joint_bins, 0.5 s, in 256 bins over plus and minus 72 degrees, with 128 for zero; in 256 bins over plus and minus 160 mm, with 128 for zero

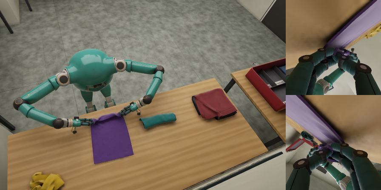R joints 80 91 -47 118 142 -44 164, 467 -118 840, 3 87 -49, -75 -30 -58, 0, tips 0 -11 145, 12 3 146, -12 2 148. L joints 83 88 -49 114 144 -49 160, 475 118 839, -3 -88 -48, 73 -35 59, 0, tips 0 7 144, 12 -4 146, -12 1 144. Torso joints 278. Base. Camera 1116 -74 2130, -48 27 -83, 37 92 8

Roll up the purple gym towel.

168 131 82 126 135 132 143 0 128 116 136 128 137 134 128 138 134 153 131 99 129 130 134 150 0 128 128 128 128 128 128 128 128 128 129 128 128 128
